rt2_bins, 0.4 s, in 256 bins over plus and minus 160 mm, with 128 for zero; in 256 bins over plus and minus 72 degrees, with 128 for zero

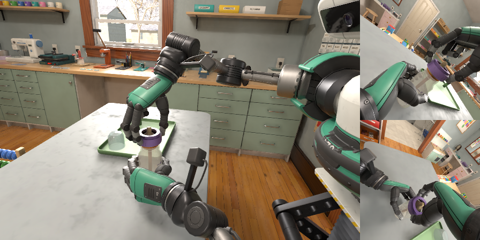R 549 22 960, 0 0 -100, 66 76 0, 50, tips 16 11 125, 24 75 125, 6 77 126, -10 43 56, -22 42 51. L 550 14 883, 23 -96 -18, -97 -23 -2, 47, tips 16 -14 124, 21 -75 125, 4 -76 125, -12 -78 121, -27 -87 110. Base. Camera 423 410 1174, 13 -91 -39, -99 -16 5

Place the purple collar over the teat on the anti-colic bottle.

0 127 129 120 128 128 128 161 128 128 128 128 128 128 128 128 128 128 128 128 128 128 128 128 128 128 128 128 128 168 128 128 128 128 128 128 128 128 128 128 128 128 128 128 128 128 128 128
